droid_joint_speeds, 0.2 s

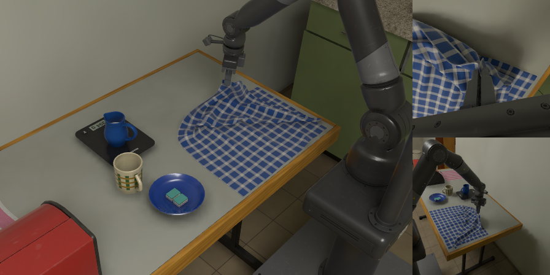R joints 0 28 5 108 -4 40 -28, 601 34 112, 7 0 -100, 57 -82 4, 3. Camera -289 1134 1077, 50 -57 -66, -72 -69 5

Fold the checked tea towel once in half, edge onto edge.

[-0.04, -0.60, 0.18, 0.66, -0.07, -0.23, -0.29, 0.95]
